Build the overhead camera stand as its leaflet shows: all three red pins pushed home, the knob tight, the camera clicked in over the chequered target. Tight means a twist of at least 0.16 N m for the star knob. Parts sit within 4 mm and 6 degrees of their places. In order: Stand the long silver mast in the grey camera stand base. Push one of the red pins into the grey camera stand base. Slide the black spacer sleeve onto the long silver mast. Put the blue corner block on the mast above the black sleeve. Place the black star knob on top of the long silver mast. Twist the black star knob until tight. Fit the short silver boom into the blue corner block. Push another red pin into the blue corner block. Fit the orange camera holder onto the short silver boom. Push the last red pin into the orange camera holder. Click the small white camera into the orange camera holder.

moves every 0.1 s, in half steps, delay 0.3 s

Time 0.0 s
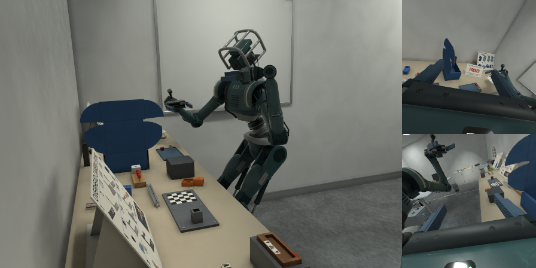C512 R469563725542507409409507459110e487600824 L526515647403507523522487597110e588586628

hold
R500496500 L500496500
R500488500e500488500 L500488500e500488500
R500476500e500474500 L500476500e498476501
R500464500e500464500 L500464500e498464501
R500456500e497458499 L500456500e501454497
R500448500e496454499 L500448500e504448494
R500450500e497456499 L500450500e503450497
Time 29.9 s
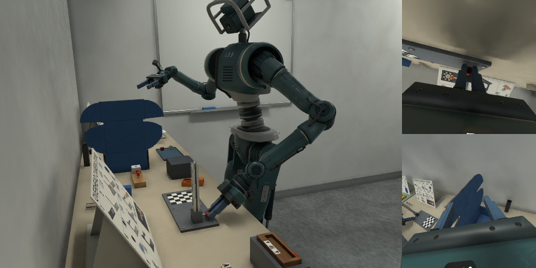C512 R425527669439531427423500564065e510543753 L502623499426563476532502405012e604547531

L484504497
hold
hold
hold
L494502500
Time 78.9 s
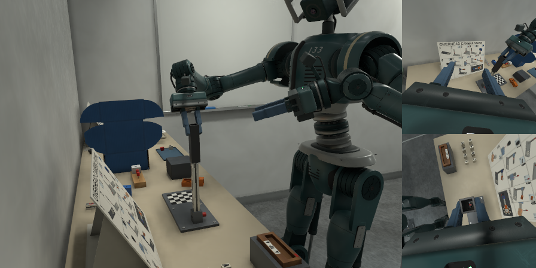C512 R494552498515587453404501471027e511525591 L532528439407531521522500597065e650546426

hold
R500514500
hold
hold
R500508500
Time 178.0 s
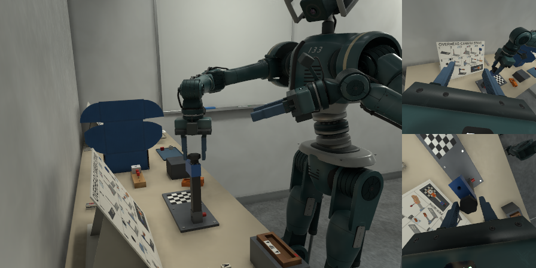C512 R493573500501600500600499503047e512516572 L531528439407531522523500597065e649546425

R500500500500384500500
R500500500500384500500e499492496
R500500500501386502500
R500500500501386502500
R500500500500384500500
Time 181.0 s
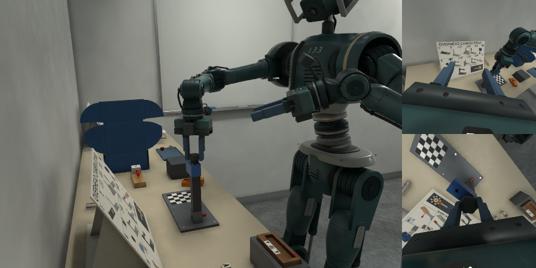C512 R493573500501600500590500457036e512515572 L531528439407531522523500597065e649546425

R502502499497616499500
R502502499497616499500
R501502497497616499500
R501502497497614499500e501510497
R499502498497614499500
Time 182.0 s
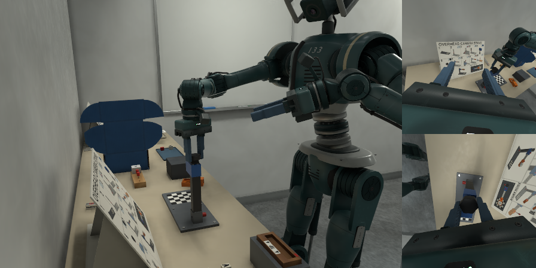C512 R493573500501600500415501447036e513521571 L531528439407531522523500597065e649546425

R500500500500504500500
hold
hold
R500500500500500500515
R500500500500500500511
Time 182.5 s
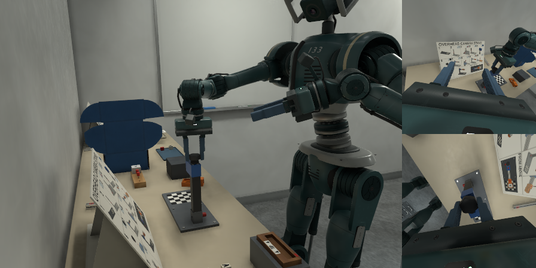C512 R493573500501600500401501485036e513522571 L531528439407531522523500597065e649546425

hold
hold
R500500500500492500500
R500500500500452500500
R500500500500410500500e497488503
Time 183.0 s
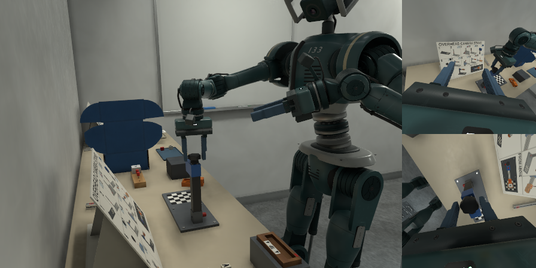C512 R493573500501600500401501485047e513522571 L531528439407531522523500597065e649546425

R500500500500390500500
R500500500500386500500
R500500500500384500500e496486501
R500498500500384500500
R500498500500386500500
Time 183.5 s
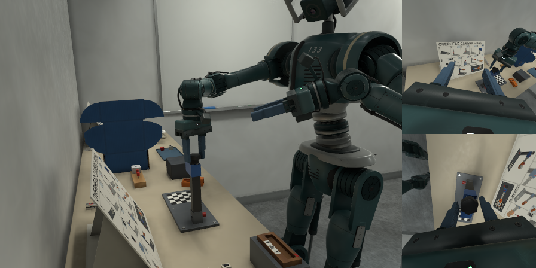C512 R493573500501600500424501436047e513520571 L531528439407531522523500597065e649546425

R500500500500386500500
R498500501500384500500
R498500501500384500500e497488499
R500500500500384500500
R500500500501386502500
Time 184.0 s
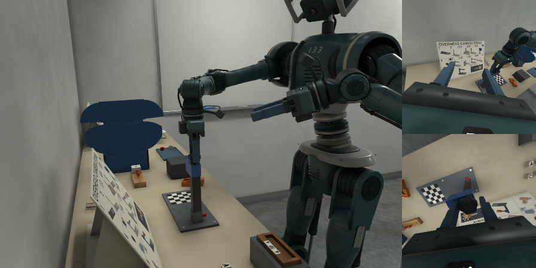C512 R493573500501600500530500405047e512518572 L531528439407531522523500597065e649546425

R501500502501386502500
R500500500500384500500e498490501
R500500500500384500500
R499500498500384500500
R500500500502384499500
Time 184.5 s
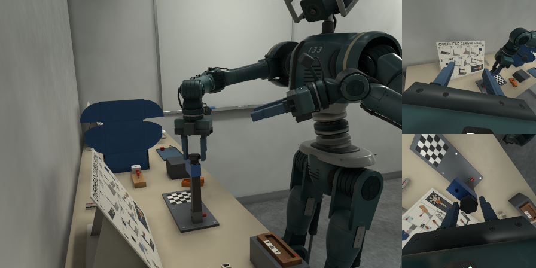C512 R493573500501600500598499480047e512516572 L531528439407531522523500597065e649546425

R500500500500386500500e498490501
R500500500500386500500
R500500500501384502500
R502500499501384502500
R500500500500386500500
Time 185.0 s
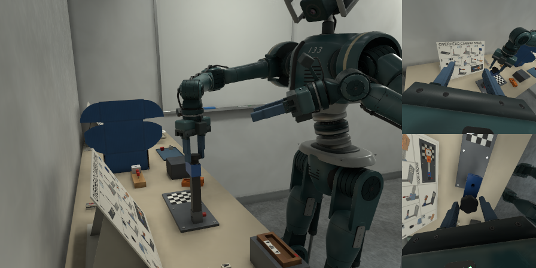C512 R493573500501600500564499577047e511514572 L531528439407531522523500597065e649546425

R500500500500386500500e499490503
R500500500500384500500
R498500501500384500500
R500500500500392500477
R500500500500434500500
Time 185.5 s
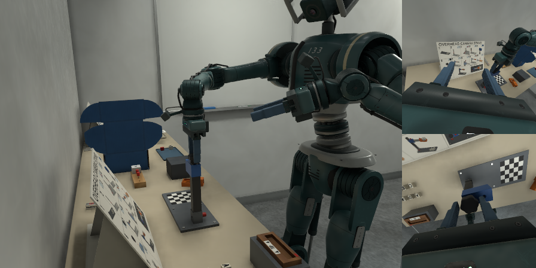C512 R493573500501600500464500593047e511513572 L531528439407531522523500597065e649546425

R500500500500476500500
hold
R500502500500508500500
R500502500500548500500e500496500
R500502500500590500500
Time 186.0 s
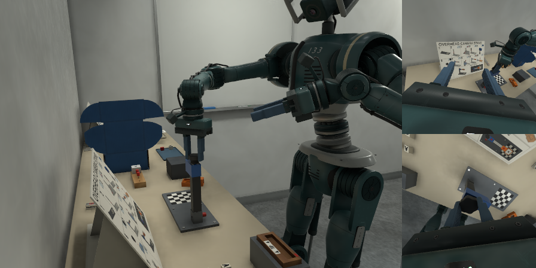C512 R493573500501600500416501554036e511513572 L531528439407531522523500597065e649546425

R500502500500612500500
R500502500500616500500
R500504500500614500500e501502502
R500504500500616500500
R500504500499616498500
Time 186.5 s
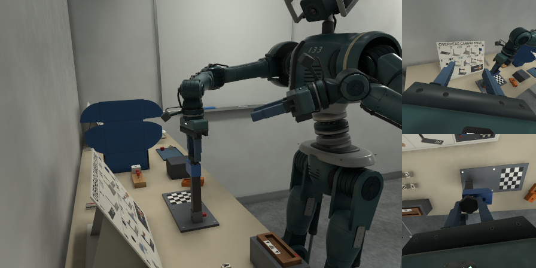C512 R493573500501600500457501590036e511513572 L531528439407531522523500597065e649546425

R502504499499616498500
R502504499499614498500e500502500
R502504499499614498500
R500504500499616498500
R500504500499616498500
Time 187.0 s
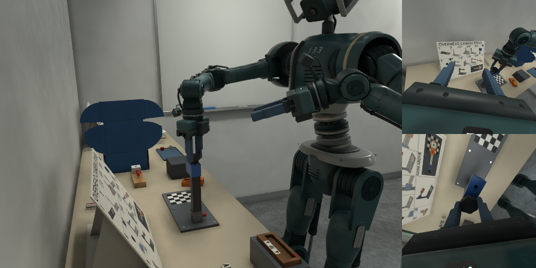C512 R493573500500600500567500574036e511515572 L531528439407531522523500597065e649546425

R502504499499616498500e501506497
R502504499499616498500
R502504499499616498500
R502504499499614498500
R502502499499614498500e501504502
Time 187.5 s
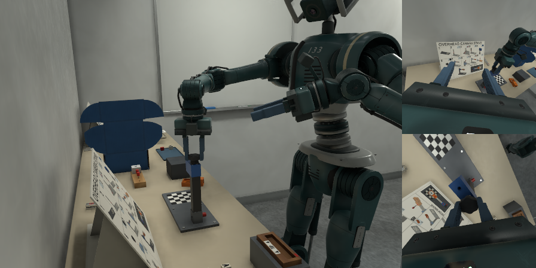C512 R493573500500600500599500488036e512516572 L531528439407531522523500597065e649546425

R502502499497616499500
R502502499497616499500
R501502497497616499500
R501502497497614499500e502508499
R501502497497614499500
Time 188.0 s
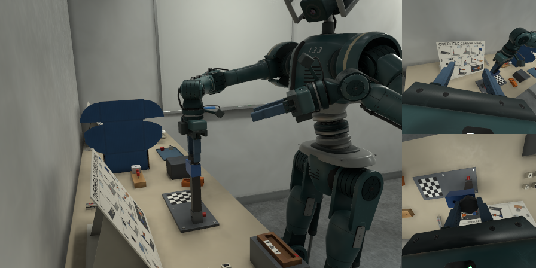C512 R493573500500600501527500404036e512517572 L531528439407531522523500597065e649546425

R501502497497616499500
R501502497497616499500
R499502498498616501500e501506502
R499502498498608501500
R499502498498568501500
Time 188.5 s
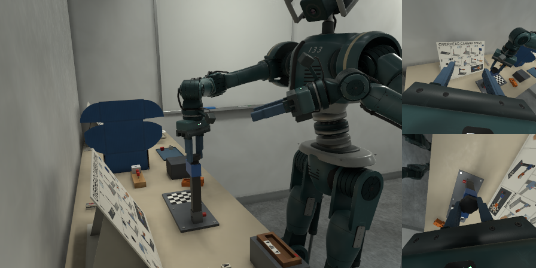C512 R493573500501600501429501430036e513520571 L531528439407531522523500597065e649546425

R499502498498526501500
hold
hold
R500502500500498500514
R500502500500498500511
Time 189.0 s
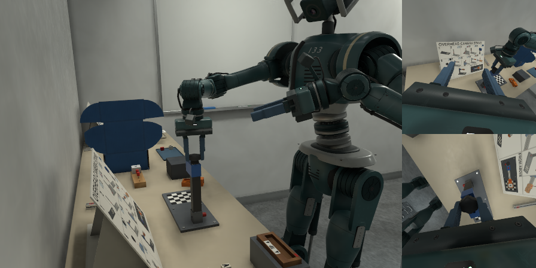C512 R493573500501600500401501486036e513521571 L531528439407531522523500597065e649546425

hold
hold
R500500500498494501500
R500500500500460500500
R500500500501424502500
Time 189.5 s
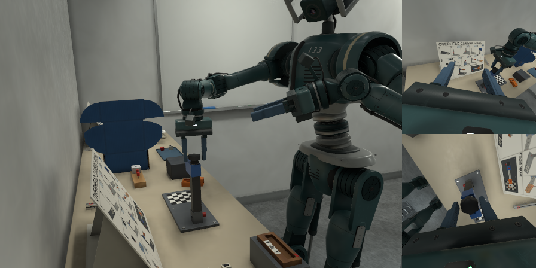C512 R493574500501600500401501485047e513522571 L531528439407531522523500597065e649546425

R499498498501406502500
R500498500500402500500
R500498500500402500500e496486501
R498500501500404500500
R498500501500404500500
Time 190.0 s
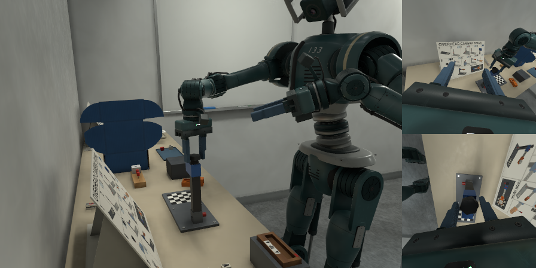C512 R493574500500600500418500442047e513521572 L531528439407531522523500597065e649546425

R501500502502402499500
R500498500500402500500
R500500500500410500482e497488499
R500500500500442500500
R500500500
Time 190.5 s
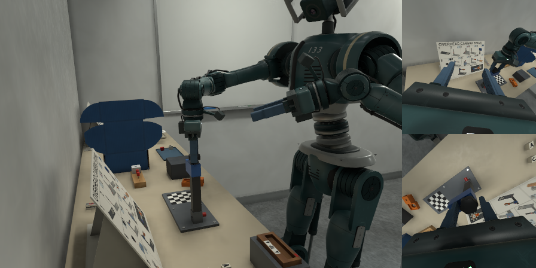C512 R493573500501600500504500400047e512519572 L531528439407531522523500597065e649546425

hold
R500500500500506500500
R500500500500538500491
R500502500500572500500
R500502500500588500500
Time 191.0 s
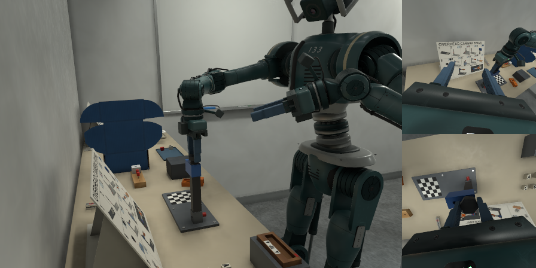C512 R493573500501600500538499407036e512517572 L531528439407531522523500597065e649546425

R500502500500592500500e501506496
R500502500500592500500
R500502500500586500500
R500502500500554500500
hold
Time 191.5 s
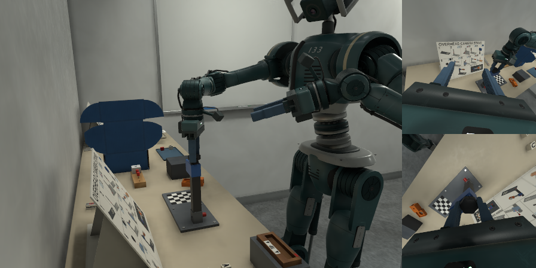C512 R493573500501600500470500405036e512519572 L531528439407531522523500597065e649546425

hold
hold
R500502500500528500500
R500502500499550498500e500500500
R502502499499538498500
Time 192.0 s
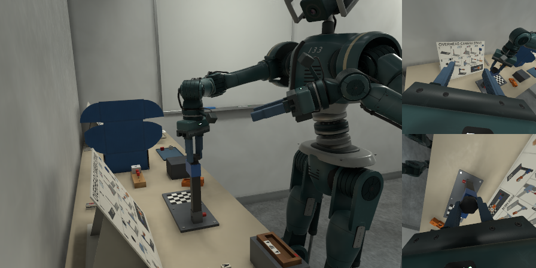C512 R493573500500600500441500419036e513520572 L531528439407531522523500597065e649546425

hold
hold
R500502500
R500502500500504500500
R500502500500526500500
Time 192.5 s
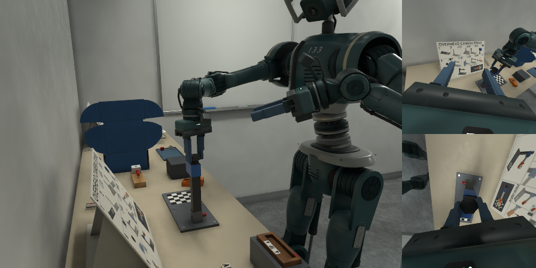C512 R493573500501600500423500436036e513520572 L531528439407531522523500597065e649546425

R500502500500546500500
R500502500500536500500
hold
hold
R500502500499500498515
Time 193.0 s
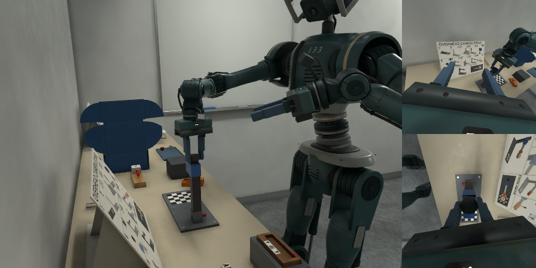C512 R493573500500600500411500454036e513521572 L531528439407531522523500597065e649546425

R500502500499500498511
R500500500500500500500
hold
R500500500500492500500
R500500500500454500500
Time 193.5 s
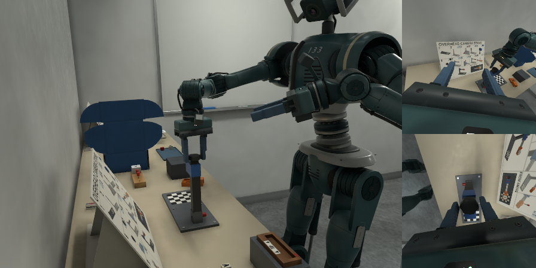C512 R493574500501600499410501456047e513521572 L531528439407531522523500597065e649546425

R500500500500412500500
R500498500501392502500e496484499
R500498500501388502500
R500498500500388500500
R500500500502388499500
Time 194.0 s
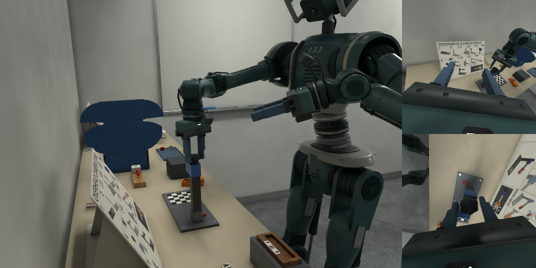C512 R493574500501600500437500422047e513521572 L531528439407531522523500597065e649546425

R498500501500388500500e497488499
R500500500500386500500
R500500500500386500500
R500500500501388502500
R500500500501388502500
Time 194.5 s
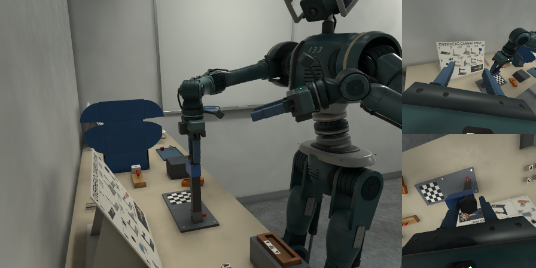C512 R493573500501600500525500403047e512518572 L531528439407531522523500597065e649546425

R500500500500386500500e497488499
R500500500502386499500
R500500500500388500500
R500500500500388500500
R500500500500388500500
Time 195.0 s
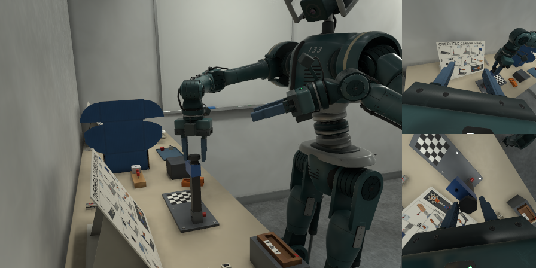C512 R493574500501600500597499474047e512516572 L531528439407531522523500597065e649546425

R500500500501386502500e498488501
R500500500501386502500
R498500501500388500500
R500500500500396500481
R500500500500434500500
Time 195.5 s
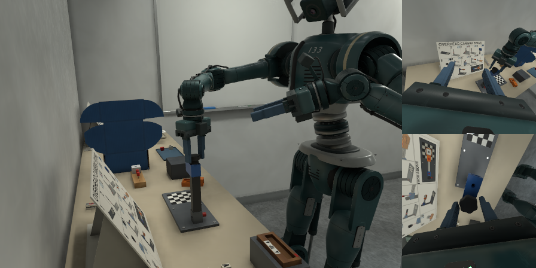C512 R493573500501600500563500578047e511514572 L531528439407531522523500597065e649546425

R500500500500474500500
hold
R500500500500508500500
R500500500500550500500e500496500
R500500500500586500491
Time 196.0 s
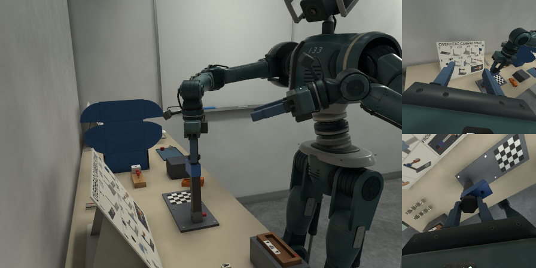C512 R493573500501600500506500600036e511514572 L531528439407531522523500597065e649546425

R500500500500566500500
hold
hold
R500500500500500500500
hold
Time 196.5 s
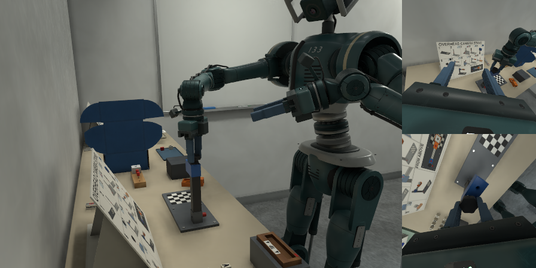C512 R493573500501600500547500588036e511514572 L531528439407531522523500597065e649546425

hold
R500502500500548500500
R500502500500588500500
R500502500500568500500
hold
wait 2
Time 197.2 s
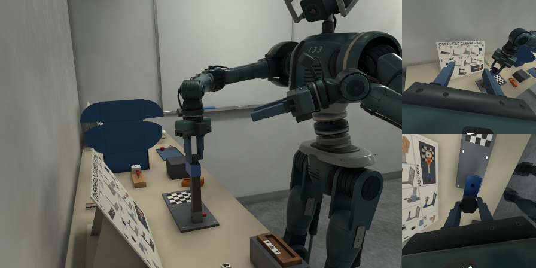C512 R493574500501600500578500563036e512515572 L531528439407531522523500597065e649546425

R500502500500548500500e499496498
R500502500500590500500
R502502499499568498500
hold
R500502500500504500500
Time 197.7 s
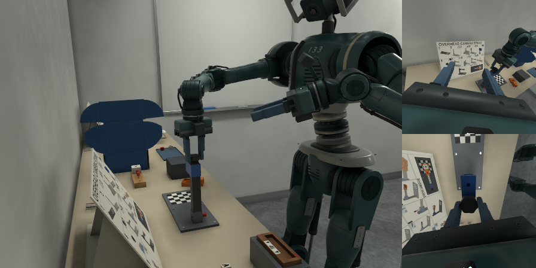C512 R493574500500600500588500547036e512515572 L531528439407531522523500597065e649546425

hold
hold
R500502500499548498500
R502502499499598498500e501504502
R502502499500618500500
R502502499500612500500
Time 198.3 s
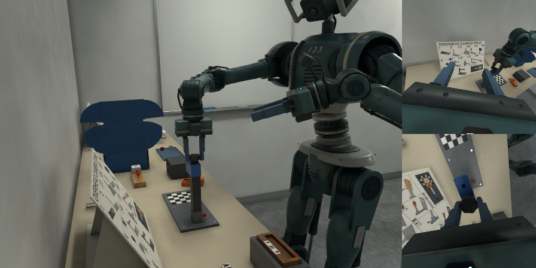C512 R493574500501600500599499516036e512515572 L531528439407531522523500597065e649546425

R503502501499572498500
R503502501499530498500
hold
hold
R502502499500506500517
